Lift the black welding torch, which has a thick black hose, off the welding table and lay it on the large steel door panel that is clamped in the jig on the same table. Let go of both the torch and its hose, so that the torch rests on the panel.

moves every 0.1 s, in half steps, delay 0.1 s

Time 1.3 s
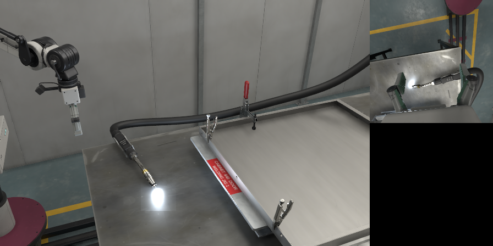C530 R401653518500600500467500594126e289563571

hold
E499490
E497465
E495431
E493401
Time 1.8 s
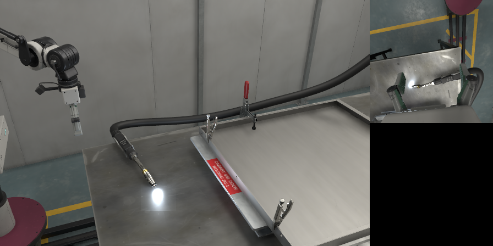C530 R401653518500600500467500594126e289563571

E492386
E492390
E493413
hold
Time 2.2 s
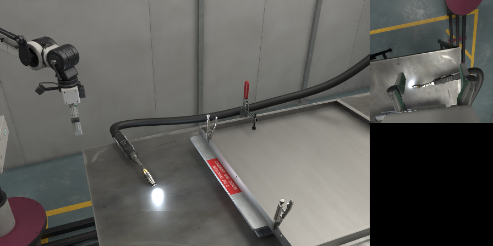C530 R401653518500600500467500594126e289563571

hold
hold
hold
hold
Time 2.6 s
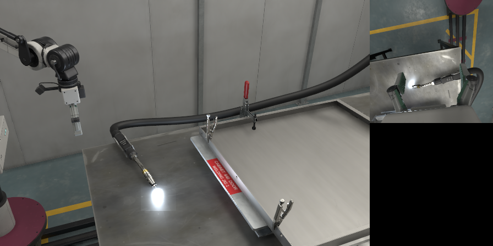C530 R401653518500600500467500594126e289563571

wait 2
B502500500
B511500500
B525500500
B541500500
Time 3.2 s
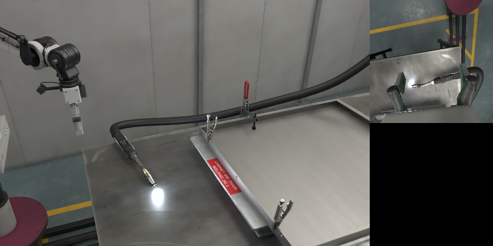C530 R403653519500600500467500594126e290563572

B552500500
B557500500
B557501500
B552501500
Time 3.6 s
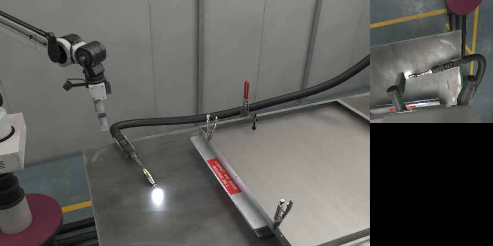C530 R424653526500600500467500594126e309563579

B541500500
B527500500
hold
hold
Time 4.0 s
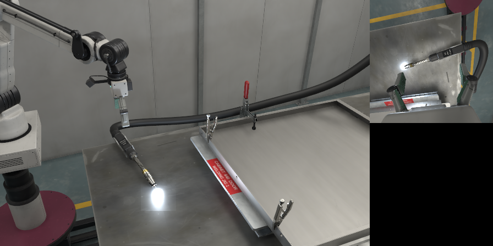C530 R439653532500600500467500594126e327563585

hold
hold
hold
hold
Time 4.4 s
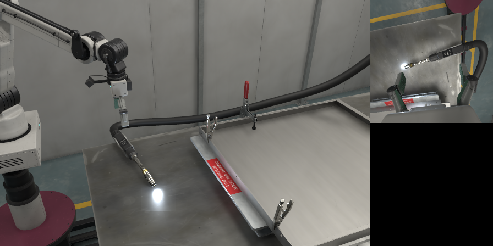C530 R439653531500600500467500594126e326563585

hold
R500500500500502500497
R498500502500504500495
R499500506500506500500
R497502508500508500500
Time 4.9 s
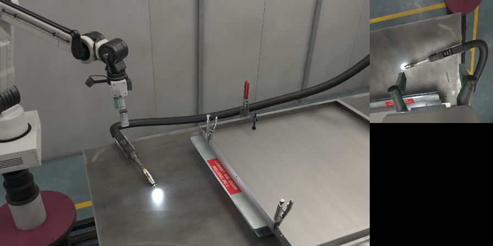C530 R439653532500600500468500595121e326563585

R496502513500514500500
R494504515500518500497
R493504519500522500500
R491506523500524500500
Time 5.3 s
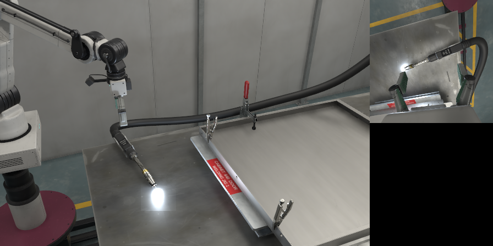C530 R438654533500600500474500597118e326562586

R491506525500526500500
R490508528500530500496
R490508530500534500500
R488510532500536500500
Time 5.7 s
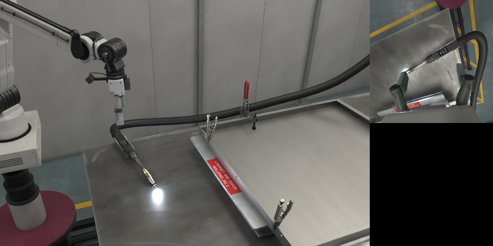C530 R437655537500600500489500599114e324561587

R489512534500538500500
R487516534500540500497
R487518534502542500500
R487520534502542500500
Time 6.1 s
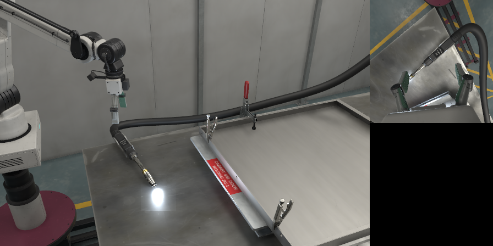C530 R435657543500600500511500599111e321560590

R489522534500542500500
R489524534500544500496
R488526532500544500500
R488530528502544500500
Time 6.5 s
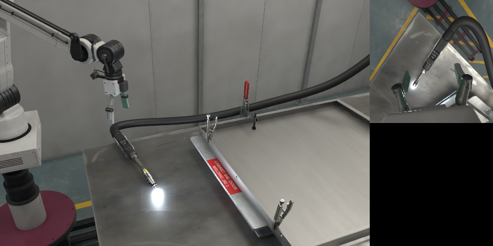C530 R432660549500600500535500594107e319560591

R489532526500542500500
R491532523500542502497
R493534519500540502500
R496534515500538500500
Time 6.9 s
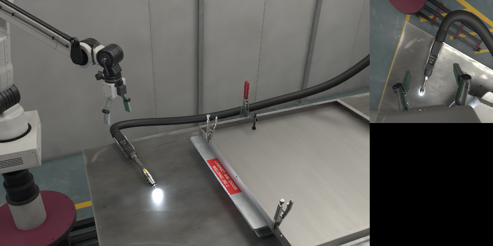C530 R430666554500600500560500580104e319559592

R498534512500536500500
R497532510500534500496
R497530508502530500500
R499526504502528500500
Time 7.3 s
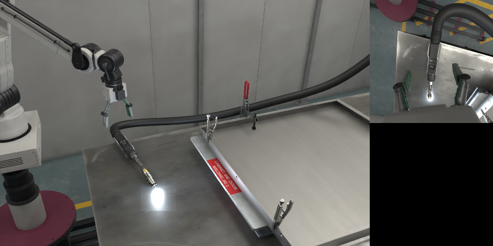C530 R430672556500600500575500566100e321560592

R498524502500524500500
R498520502500522500497
R498516502500518500500
R500514500500516500500
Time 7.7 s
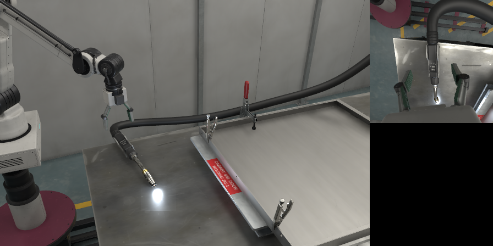C530 R430675556500600500583500556097e322560592

R500510500
R500508500500506500500
hold
R500502500500502500497
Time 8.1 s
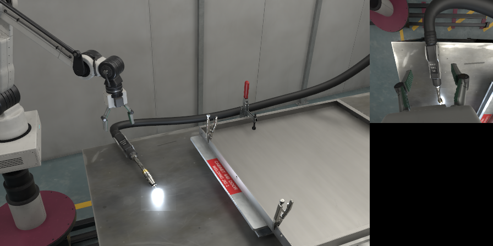C530 R430677556500600500587500550097e323561592

hold
hold
hold
hold
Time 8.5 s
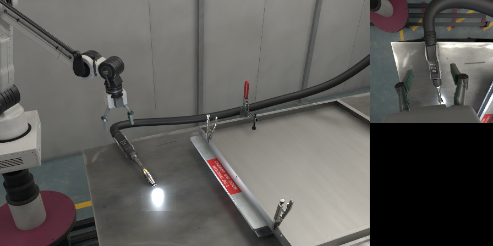C530 R430677556500600500587500549094e323561592

hold
R500502502
R501508504500500500497
R503516506
R503524506
R503534506500502500500
R503542508
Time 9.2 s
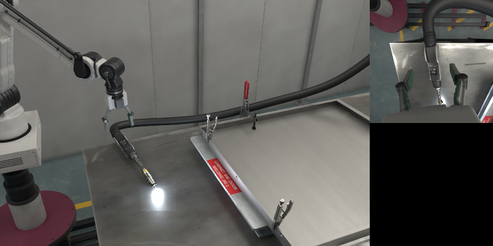C530 R430679557500600500587500549091e324561591

R503548508
R501552508500502500497
R501554506
R503556504500502500496
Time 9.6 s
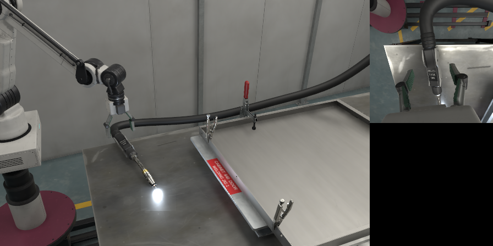C530 R430687558500600500588500548091e328563590

R503554504
R502550502500502500500
R500542502
R500536500
